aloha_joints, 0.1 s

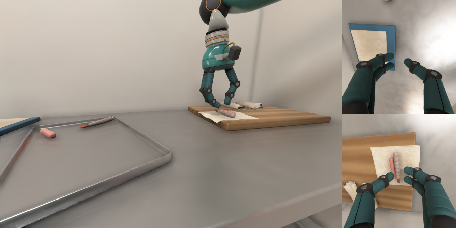R joints 132 78 -102 104 102 -86 -34, 509 -287 912, -1 -17 -99, 9 98 -17, 20, tips 0 -19 145, 12 18 147, -12 18 147. L joints 116 92 -79 113 97 -81 48, 507 308 936, 19 0 -98, -98 1 -19, 21, tips 0 20 145, 12 -19 146, -12 -18 147. Torso joints 380. Base. Head -18 12. Camera 183 -29 956, 93 -30 -21, -31 -95 0
[2.020, 1.608, -1.376, 1.979, 1.692, -1.419, 0.831, 0.17, 0.000, 0.020, 0.145, 0.012, -0.019, 0.146, -0.012, -0.018, 0.147, 2.297, 1.356, -1.772, 1.818, 1.785, -1.506, -0.601, 0.16, 0.000, -0.019, 0.145, 0.012, 0.018, 0.147, -0.012, 0.018, 0.147, 0.380, 0.000, 0.000, 0.000, -0.313, 0.209]

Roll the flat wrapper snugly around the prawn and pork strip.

[2.020, 1.608, -1.376, 1.979, 1.693, -1.418, 0.830, 0.17, 0.000, 0.020, 0.145, 0.012, -0.019, 0.146, -0.012, -0.018, 0.146, 2.296, 1.351, -1.770, 1.817, 1.786, -1.506, -0.595, 0.16, 0.000, -0.019, 0.145, 0.012, 0.018, 0.147, -0.012, 0.017, 0.147, 0.380, 0.000, 0.000, 0.000, -0.312, 0.209]
